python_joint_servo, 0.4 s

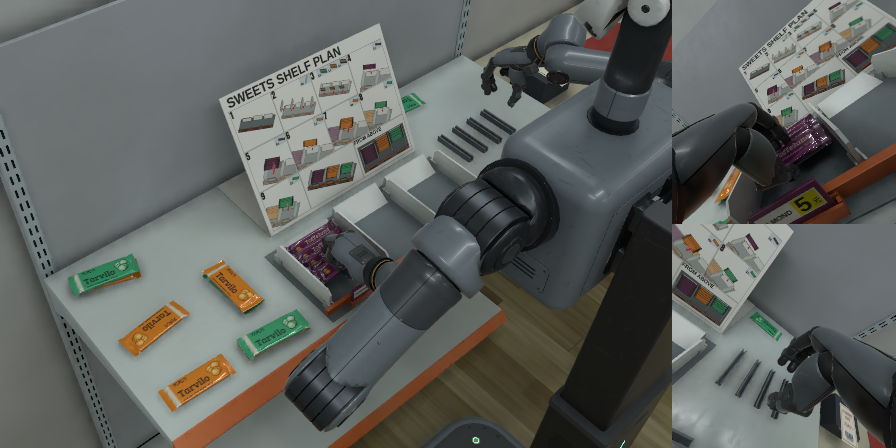R joints -21 70 -1 130 40 -55 39, 468 -373 154, 0 0 -100, 100 0 0, 42, tips 17 17 124, 26 76 125, 6 76 125, -13 40 67. L joints 4 59 -73 117 -56 -63 113, 404 147 38, 49 -1 -87, -87 0 -49, 29, tips 17 -23 124, 25 -68 125, 6 -68 124, -14 -43 56. Torso joints 798. Base. Camera -307 838 1194, 50 -47 -73, -66 -75 3
right.servo_j([-0.358, 1.213, -0.014, 2.263, 0.697, -0.967, 0.680])
right.gripper.move(0.042)
right.move_thumb(0.017, 0.017, 0.124)
right.move_index(0.026, 0.076, 0.125)
right.move_middle(0.006, 0.076, 0.125)
right.move_ring(-0.013, 0.040, 0.067)
left.servo_j([0.072, 1.037, -1.279, 2.047, -0.973, -1.106, 1.966])
left.gripper.move(0.029)
left.move_thumb(0.017, -0.023, 0.124)
left.move_index(0.025, -0.068, 0.125)
left.move_middle(0.006, -0.068, 0.124)
left.move_ring(-0.014, -0.043, 0.056)
torso.move(0.798)
base.move(0.000, 0.000, 0.000)

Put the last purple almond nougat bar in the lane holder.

right.move_index(0.027, 0.076, 0.125)
right.move_middle(0.006, 0.075, 0.124)
right.move_ring(-0.013, 0.040, 0.066)
left.servo_j([0.069, 1.037, -1.280, 2.049, -0.975, -1.107, 1.966])
left.gripper.move(0.028)
left.move_thumb(0.017, -0.022, 0.124)
left.move_index(0.025, -0.069, 0.125)
left.move_middle(0.006, -0.070, 0.124)
left.move_ring(-0.013, -0.043, 0.056)
